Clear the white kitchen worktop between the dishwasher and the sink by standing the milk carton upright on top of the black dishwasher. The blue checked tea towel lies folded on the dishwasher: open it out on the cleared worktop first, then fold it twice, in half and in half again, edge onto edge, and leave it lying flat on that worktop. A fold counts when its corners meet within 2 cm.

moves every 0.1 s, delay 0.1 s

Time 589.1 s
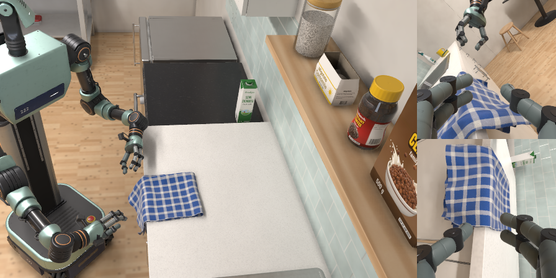C543 R448812465563534570534407515033t500474646i512525647m488525647e355784481 L449813533496523403432570520033t500526646i512475646m488475647e391817640

R494498493 L496498510
R496498497 L498499506
hold
hold
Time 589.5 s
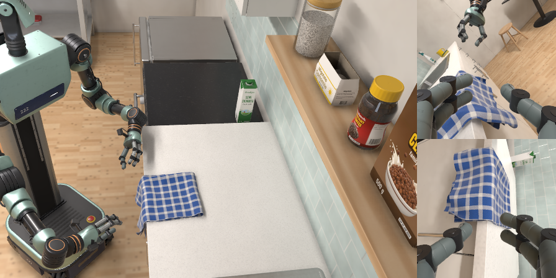C543 R446811461563534570534407515034t500474646i512525647m488525647e354782478 L447813538496523403432570520034t500526646i512475646m488475647e391815647

hold
hold
hold
R500499502 L500500501
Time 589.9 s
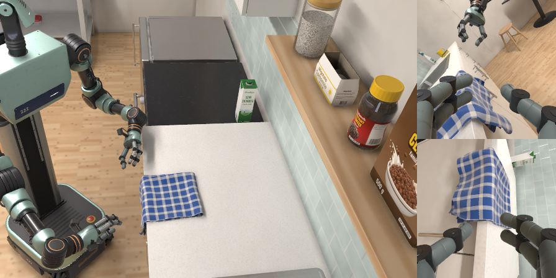C543 R445811461563534570534407515034t500474646i512525647m488525647e354782478 L447813538496523403432570520034t500526646i512475646m488475647e392815648

hold
hold
hold
hold
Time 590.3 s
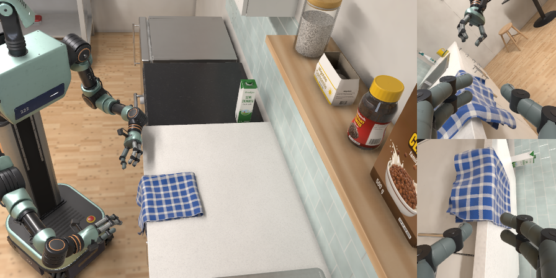C543 R446812461563534570534407515034t500474646i512525647m488525647e354782479 L447813538496523403432570520034t500526646i512475646m488475647e392815648

hold
hold
hold
hold
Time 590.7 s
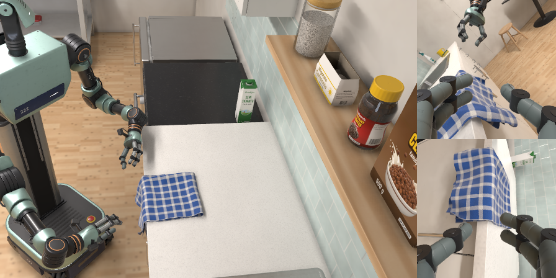C543 R446812461563534570534407515034t500474646i512525647m488525647e354782479 L447813538496523403432570520034t500526646i512475646m488475647e392815648

hold
hold
hold
R498500502503502502500t500499500i500502500m500502500 L498500500499500498500t500501500i500498500m500498500
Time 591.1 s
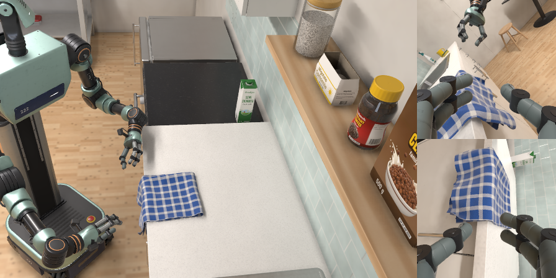C543 R446812461563534570534407515034t500474646i512525647m488525647e354782479 L447813538496523403432570520034t500526646i512475646m488475647e392815648

R497502503508505504500t500498500i500503500m500503500 L496502500498500495500t500503500i500497500m500497500
R496504504515509508500 L494504500498500492500
R495505506521512511500t500497500i500503500m500503500 L492506500498500489500t500503500i500497500m500497500
R494506507524514513500 L491507500497500487500
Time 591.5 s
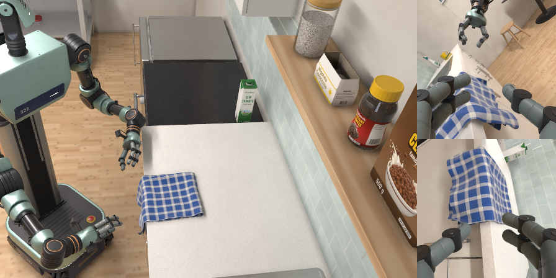C543 R445813462567529568543410496038t500472646i512527647m488527647e352786480 L446815538498521402438577518039t500528646i512473646m488473647e389816647

R494507507526515514500t500497500i500502500m500502500 L491508499496500486500t500503500i500497500m500497500
R494507507526515514500 L491508499496499486500t500502500m500498500
R495506507526515514500t500497500i500503500m500502500 L491508500497499486500t500502500i500498500m500498500
R495507508526515514500m500502500 L491509500497500485500
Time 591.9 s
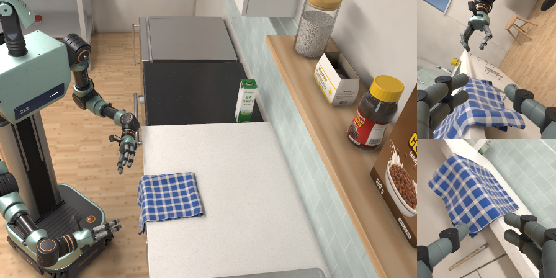C543 R443816465577519561554430453043t500469646i512529647m488529647e343796485 L442818537503516401456589513044t500531646i512470646m488470647e380816646

R495507508527514514500t500497500i500503500m500503500 L492510500497500485500
R497506508528512512500 L495511500497500484500
R499506509529511511500t500497500i500503500m500504500 L497514500497500482500
R501507509530509509500 L500517501498500481500
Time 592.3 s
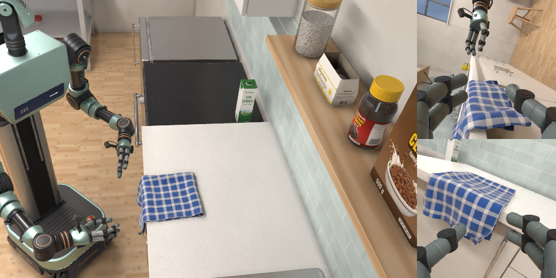C543 R442819468585511551552468421048t500466646i512532647m488532647e335804492 L439823537506510401478597508045t500532646i512469646m488469647e374816645

R503507510532508508500t500497500i500504500m500504500 L502519501498499480500
R503506510531507507500 L503519501498499479500
R503506510530507507500t500496500i500504500m500503500 L504519502498499479500
R503506510531507508500 L504520502498499479500
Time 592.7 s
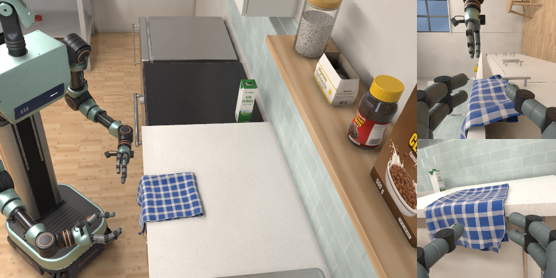C543 R443822472590499543542516411055t500464646i512536647m488536647e332809498 L441832537509504400509599505046t500532646i512469646m488469647e372816643

R503505510531507507500m500502500 L503520501498499479500
R504506510531506506500 L504518501498499480500
R506507510532505506500 L507515501499499481500
R508506510532502504500 L510511500501499484500
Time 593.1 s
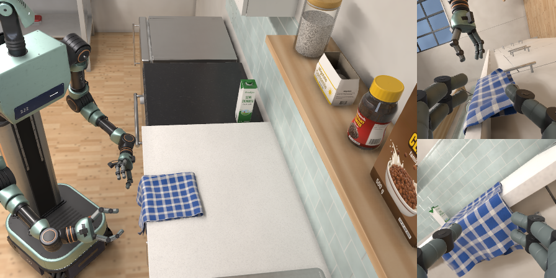C543 R446825476594491531530560426059t500461646i512538647m488537647e330812506 L443840538511497401538592502046t500532646i512469646m488469647e375817641

R510506510533500502500 L512509499501499485500
R512506510533499500500 L514507499501498486500
R512507510532499500500 L515505499502498487500
R512507510532499500500 L514505499502498487500
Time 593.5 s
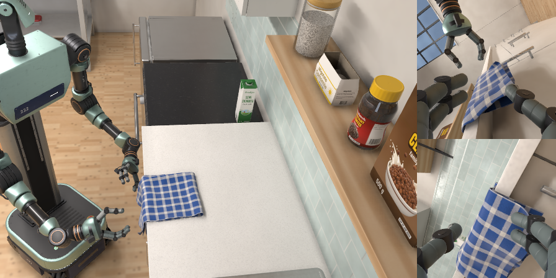C543 R451828480595479524529589465060t500461646i512538647m488538647e335812510 L449844537512496401558581504046t500532646i512469646m488469647e380818638

R511505509529499500500 L512504499502498488500
R507503507521499501500 L509503499501499492500
R504502505513500501500 L506502499501499495500
R502501503507500500500
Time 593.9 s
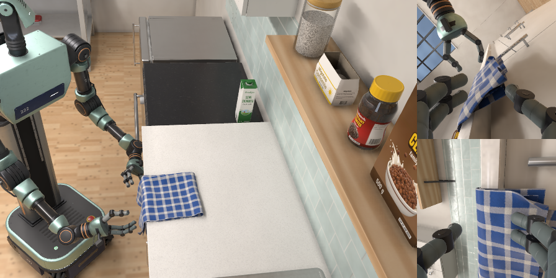C543 R455830483595472516529596501060t500461646i512538647m488538647e341811514 L454846536513496401570572506046t500532646i512469646m488469647e385818636

L500499501500500499500
hold
hold
L499499500
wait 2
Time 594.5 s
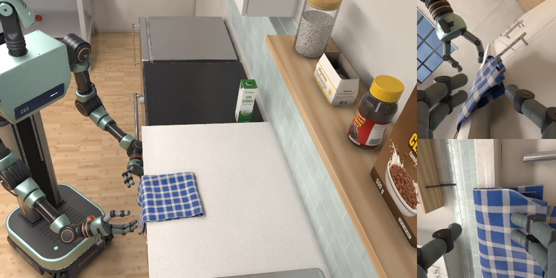C543 R455831483595471515529596505060t500461646i512538647m488538647e342811514 L454846536514496401571570507046t500532646i512469646m488469647e386818636

R498499499 L499499500
hold
R499498500
L499499500
hold
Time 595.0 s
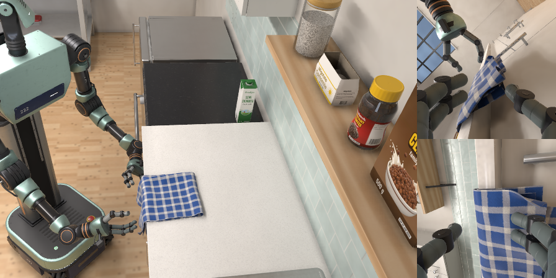C543 R455831483595471515529596505060t500461646i512538647m488538647e341811514 L454846536514496401571570507046t500532646i512469646m488469647e386818636

R499500501
R499503500e501504500 L499498500e499504501
R499507500e501509500 Le498509503
R499511500e500513500 Le497513504
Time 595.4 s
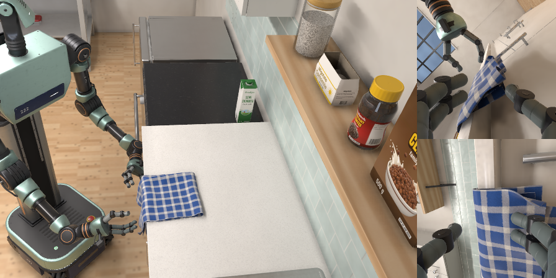C543 R455831483595471515529596505060t500461646i512538647m488538647e341812514 L454846536514496401571570507046t500532646i512469646m488469647e385819636

R499513500e501514500 Le497514505
R499515500e501516500 Le497516505
R499517501e501519500 Le497518505
R500517501e501519500 Le498519505
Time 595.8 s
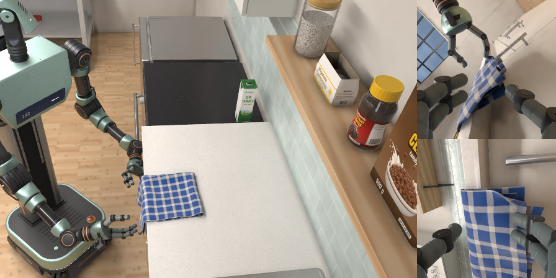C543 R455838483595471515529596505060t500461646i512538647m488538647e341818514 L454846536514496401571570507046t500532646i512469646m488469647e384825638

R500516500e501518500 Le499518504
R499516500e501517499 Le499516504
R499513500e500514500 Le499514503
R499510500e500511500 L499500500e500511502
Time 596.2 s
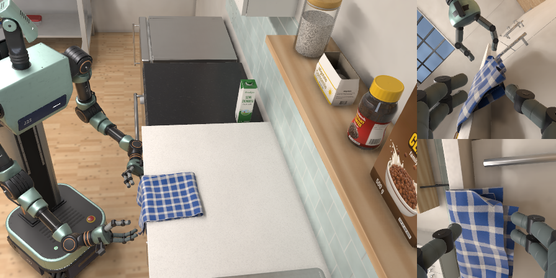C543 R455846483595471515529596505060t500461646i512538647m488538647e341826514 L454846536514496401571571507046t500532646i512469646m488469647e383833640

R499506501e501506500 Le500507501
hold
hold
hold
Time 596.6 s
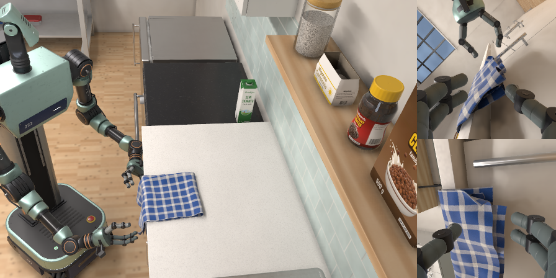C543 R455849483595471515529596505060t500461646i512538647m488538647e341830514 L454846536514496401571570507046t500532646i512469646m488469647e383836641

hold
R503499500500501501500 L501499499
R506499501 L503498497499499500500
R510498502499502502500 L505498496497498500500
R512499503499502503500 L506498494497498499500
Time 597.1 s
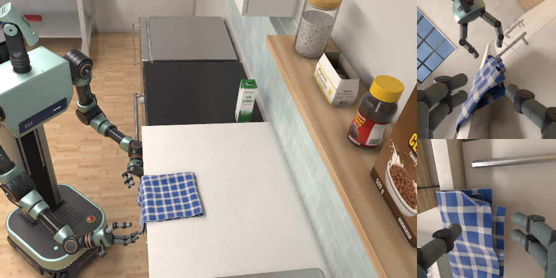C543 R457849483595472514528596505060t500461646i512538647m488538647e342829514 L455846535514495401571571507046t500532646i512469646m488469647e383836640

R512498503499502503500 L505498492498498499500
R511499503 L504498490
R508498502 L503499488499499500500
R506498501 L502499487
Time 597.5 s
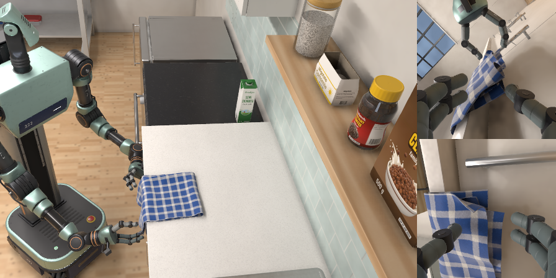C543 R462849484596475511524597503060t500461646i512538647m488538647e346828515 L458846532517492402571570506046t500532646i512469646m488469647e384837636

R506499501 L501499487
R506498502 L501499488
R505496502 L501499490
R504496501 L501499491
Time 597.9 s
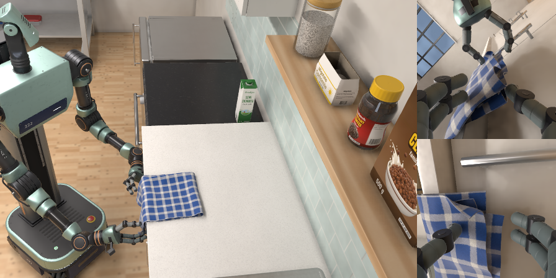C543 R466849484596475511525597503060t500461646i512538647m488538647e349827514 L459846526517491402571570506046t500532646i512469646m488469647e385837630

R502492501 L500499495
R500489500 L499499498
R499488500 L498498500
R498489500
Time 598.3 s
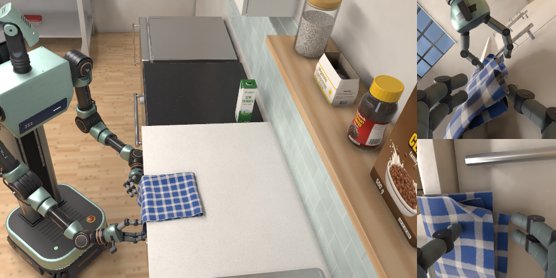C543 R467846484596475511524597503060t500461646i512538647m488538647e349827515 L459846523517491402571570506046t500532646i512469646m488469647e385837627

R496490500 L497498500500501500500
R493493500500499499500 L495497500
R491495499500499498500 L493496500
R490496499500499498500 L492496499500501500500
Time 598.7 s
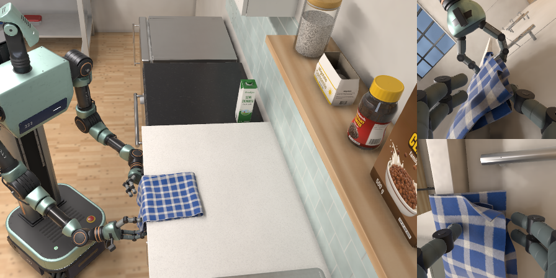C543 R466842484596475512525597503060t500461646i512538647m488538647e346828517 L458845523516491402571570506046t500532646i512469646m488469647e385837627

R490495499500499498500 L492496499500502500500
R490494499500499498500 L492495500500502500500
R491492499 L492493500501502500500
R491490499500499499500 L492492500501503500500
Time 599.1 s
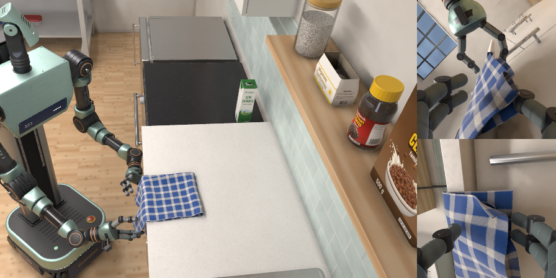C543 R462840484595473513527596503060t500461646i512538647m488538647e343830517 L455843523514492401571570504046t500532646i512469646m488469647e383837627

R491490499501498499500 L492491500501503500500
R492490498501498499500 L493492500501503500500
R493492499500499499500 L494493499500503500500
R495494500500499499500 L496495500
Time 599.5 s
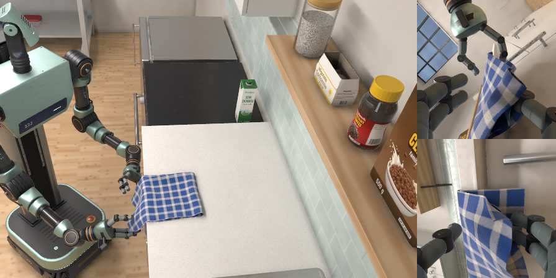C543 R458836483595471515528596505060t500461646i512538647m488538647e339831517 L452840523510493401571571503046t500532646i512469646m488469647e382837628

R497496500 L498497500500501500500
hold
hold
hold
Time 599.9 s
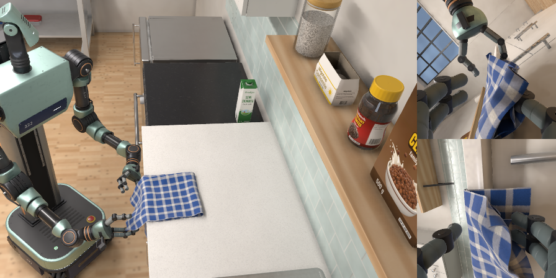C543 R457835483594471516529596505060t500461646i512538647m488538647e338832517 L451839522508494401571571501046t500532646i512469646m488469647e382837628

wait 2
Lt500499500m500501500
R499500500500500499500t500499500i500501500m500501500 Lt500495499i500503500m500504499
R499501500500500498500 Lt500496500m500504500
R499501501500500498500 Lt500495500i500505500m500505500
R499500501500500498500m500501500 Lt500496500i500505500m500505500
